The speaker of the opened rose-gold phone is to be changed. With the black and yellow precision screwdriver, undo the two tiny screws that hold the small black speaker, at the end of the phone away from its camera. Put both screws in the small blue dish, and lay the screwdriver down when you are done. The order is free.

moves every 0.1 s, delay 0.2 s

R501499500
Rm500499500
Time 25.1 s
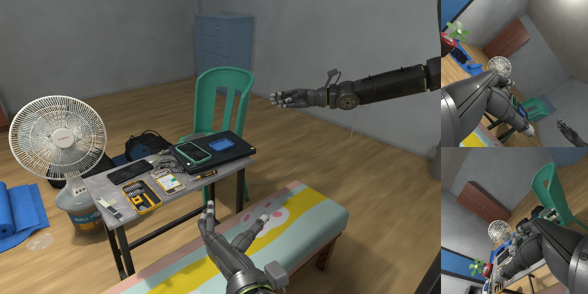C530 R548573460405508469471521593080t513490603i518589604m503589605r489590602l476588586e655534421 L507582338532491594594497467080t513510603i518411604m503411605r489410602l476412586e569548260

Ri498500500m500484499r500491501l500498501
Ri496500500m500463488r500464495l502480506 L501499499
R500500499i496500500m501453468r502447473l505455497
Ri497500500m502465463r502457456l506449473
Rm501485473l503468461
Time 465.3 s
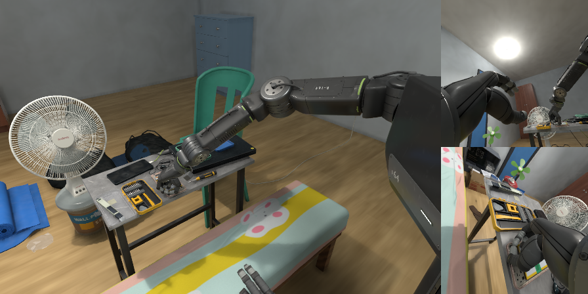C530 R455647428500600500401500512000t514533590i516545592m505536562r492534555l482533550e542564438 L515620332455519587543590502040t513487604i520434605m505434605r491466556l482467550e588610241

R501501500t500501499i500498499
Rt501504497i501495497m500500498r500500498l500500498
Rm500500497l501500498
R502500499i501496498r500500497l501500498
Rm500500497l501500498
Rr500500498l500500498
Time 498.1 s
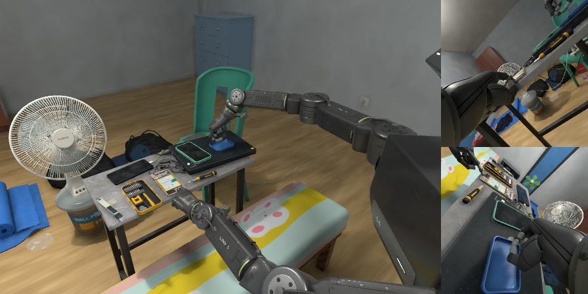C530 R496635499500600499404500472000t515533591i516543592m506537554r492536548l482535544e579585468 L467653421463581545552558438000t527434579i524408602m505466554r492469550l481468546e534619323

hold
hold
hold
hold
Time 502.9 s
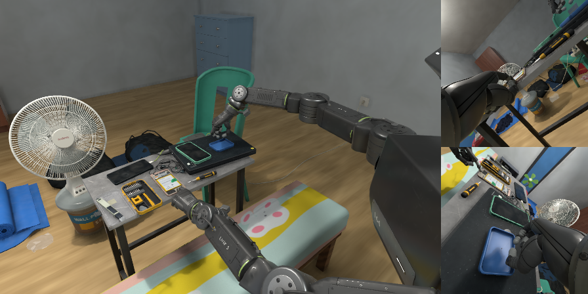C530 R498633503500600500404500473003t514528590i515551592m506537562r492534555l482532550e579585468 L467652421463581546552559438000t527434579i524409602m505466554r492469550l481468546e534619323

hold
Li500504501
R498499494500499500500
R490498481500496500500 Li500503501
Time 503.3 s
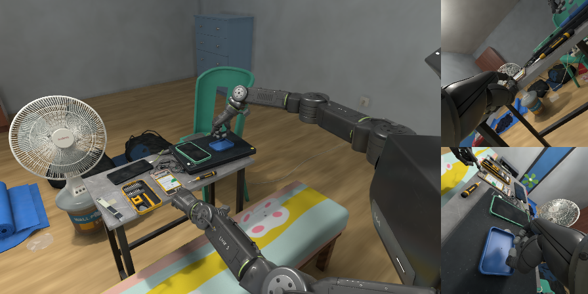C530 R498633503500600500404500473003t514528590i515551592m506537562r492534555l482532550e579585468 L467652421463581546552559438000t527434579i524408602m505466554r492469550l481468546e534619323

R481498466500493500500
R472497453500490500500
R468498445500488500500 Li499504501
R465498440500487500500e478499491
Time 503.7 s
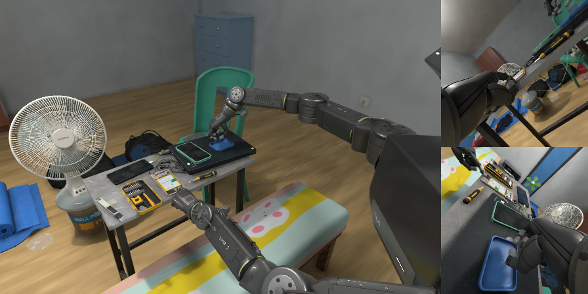C530 R494633496501600500405501468003t514528590i515551592m506537562r492534555l482532550e579585467 L467652421463581546552559438000t527434579i524408602m505466554r492469550l481468546e534619323

R465498439500487500500e474498489
R465497439500487500500
R465497439499487501500
R465497439499486501500 Li500504502
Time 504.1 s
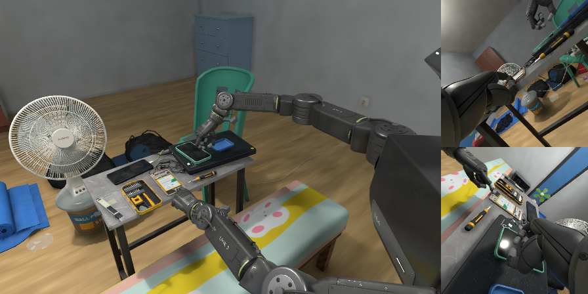C530 R483632477501600501411501455003t514528590i515551592m506537562r492534555l482532550e573584465 L467652421463581546552559438000t527434579i524408602m505466554r492469550l481468546e534619323

R465498439499486501500
R465500439500487500500
R466505441500489500500e462501470
R468513445500492500500e464505468
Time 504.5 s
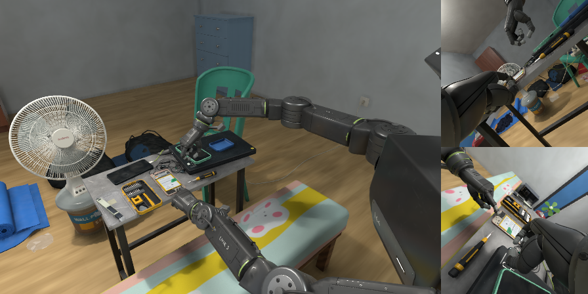C530 R472632459500600500418500443003t514528590i515551592m506537562r492534555l482532550e562585459 L467652421463581546552559438000t527434579i524408602m505466554r492469550l481468546e534619323

R472518452
R479520463500498501500
R486517474
R493510485 Li499504501
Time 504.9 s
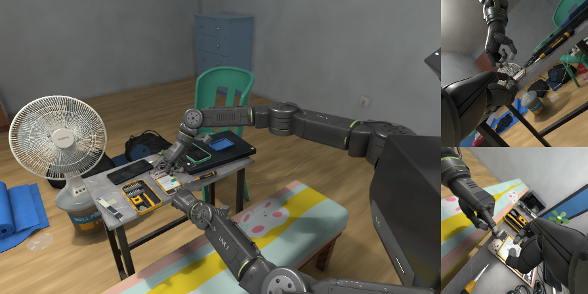C530 R460636439501600500425501434003t514528590i515551592m506537562r492534555l482532550e550586449 L467652421463581546552559438000t527434579i524408602m505466554r492469550l481468546e534619323

hold
hold
hold
hold
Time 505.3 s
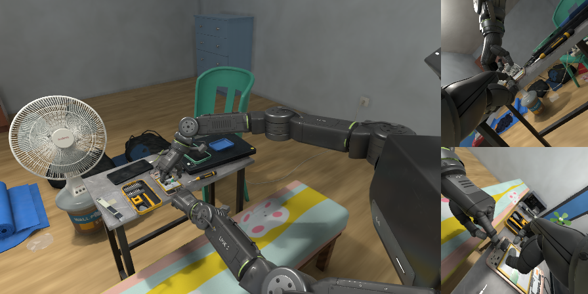C530 R457640434500600500425500434003t514528590i515551592m506537562r492534555l482532550e546589445 L467652421463581546552559438000t527434579i524408602m505466554r492469550l481468546e534619323

hold
hold
R502499500 Li500504501
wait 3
Li500504502
hold
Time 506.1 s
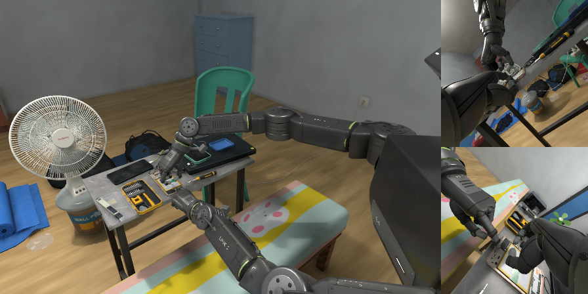C530 R458640434500600500425500434003t514528590i515551592m506537562r492534555l482532550e547589445 L467652421463581546552559438000t527434579i524408602m505466554r492469550l481468546e534619323

hold
R501505498
R501512498
R501515498
R501514499
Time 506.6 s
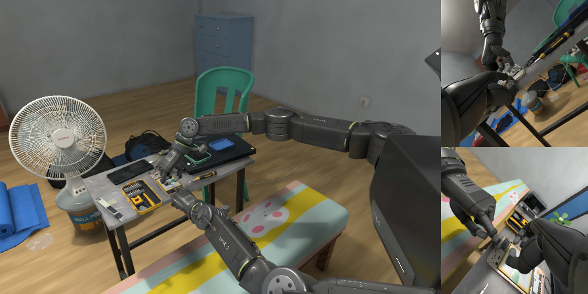C530 R458641434500600500425500434003t514528590i515551592m506537562r492534555l482532550e547589445 L467652421463581546552559438000t527434579i524408602m505466554r492469550l481468546e534619323

R501509499
Li500504501
R501501499
hold
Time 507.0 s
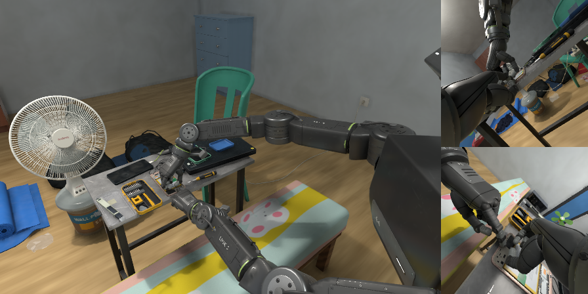C530 R458645434500600500425500434003t514528590i515551592m506537562r492534555l482532550e546591444 L467652421463581546552559438000t527434579i524408602m505466554r492469550l481468546e534619323

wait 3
R501500499
R501501499
R501502499
R501503499
hold
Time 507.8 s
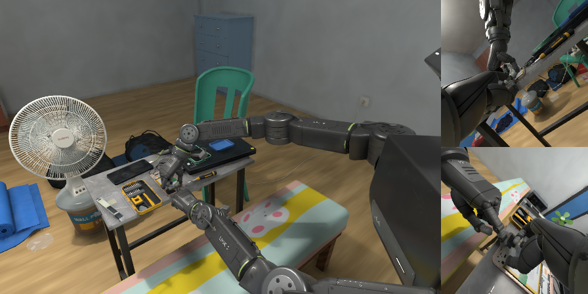C530 R458646434500600500425500434003t514528590i515551592m506537562r492534555l482532550e546592444 L467652421463581546552559438000t527434579i524408602m505466554r492469550l481468546e534619323

R501502499
R501501499
R501501499
hold
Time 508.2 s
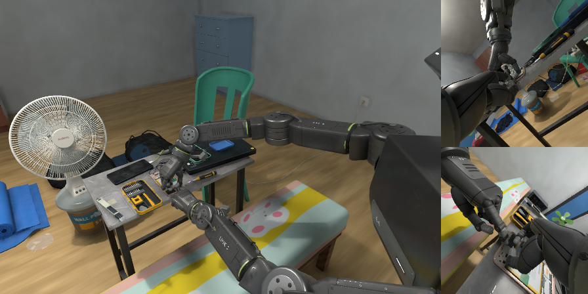C530 R458647434500600500425500434003t514528590i515551592m506537562r492534555l482532550e546592444 L467652421463581546552559438000t527434579i524408602m505466554r492469550l481468546e534619323

R501501499
hold
R501499499 L501499499500500500500i499504502
hold
Rt500499501
Li500503501
hold
Li500502501
Rt500503500i500497500
Rt500505500i500495500 Li500502500
Li500502500
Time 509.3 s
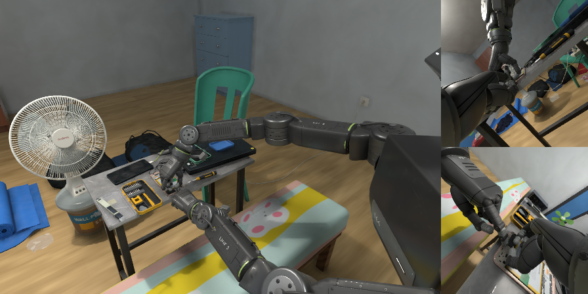C530 R457647434500600500425500434003t514528591i515551591m506537562r492534555l482532550e546592444 L467652420463581546552559438000t527434579i524408602m505466554r492469550l481468546e534620323

Rt500504500i500495500
Rt500503500i500495500 Li499503501
R501500499t500503500
Rt500500499i500499499
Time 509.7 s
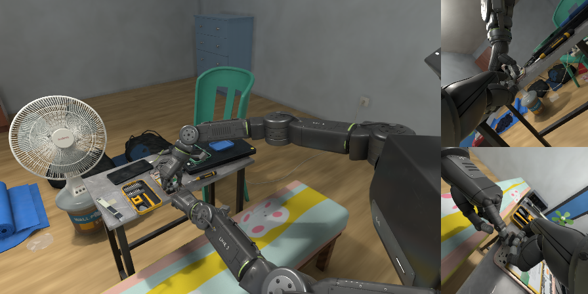C530 R457647434500600500425500434000t514533591i516546592m506537562r492534555l482532550e546592444 L467652420463581546552559438000t527434579i524408602m505466554r492469550l481468546e534620323

Rt501502498i501497498m500500499r500500499l501500499
Rt501503497i501496497m500500497r500500497l501500498
Ri501496498
Rm500500497l501500498
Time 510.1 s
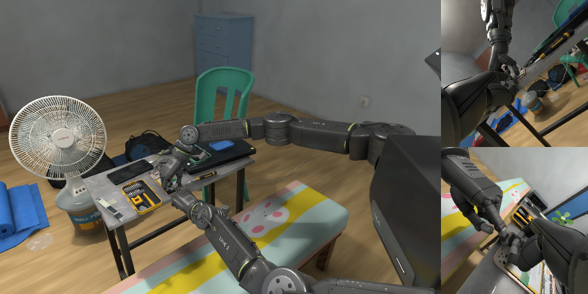C530 R457647434500600500425500434000t515534590i516544591m506537561r492534555l482532550e546592444 L467652420463581546552559438000t527434579i524408602m505466554r492469550l481468546e534619323

Ri500497499m500500497r500500498l500500498 Li500502501
Rt500503499r500500498l500500498
Rm500500497r500500498l500500498
hold
Rt501503499r499501498l500501498
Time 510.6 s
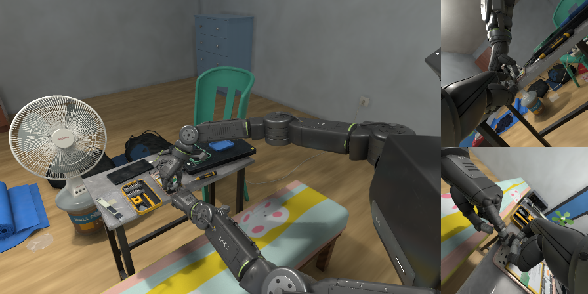C530 R457647434500600500425500434000t514534589i516544591m506537557r492534551l482533547e546592444 L467652420463581546552559438000t527434579i524408602m505466554r492469550l481468546e534619323

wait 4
R501499499
R501498499m500500499r500501499l500501499
R501497499
R502496499
R502495499
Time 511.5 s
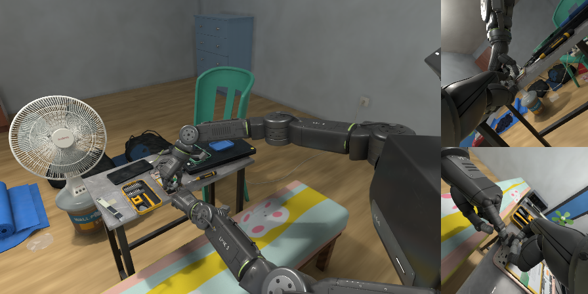C530 R457647434500600500425500434000t514534590i516543591m506537554r491535548l482534544e546592444 L467652421463581546552559438000t527434579i524408602m505466554r492469550l481468546e534619323

R501495499
Rt501504498i501496498 Li499503500
R501496499
Ri501497498
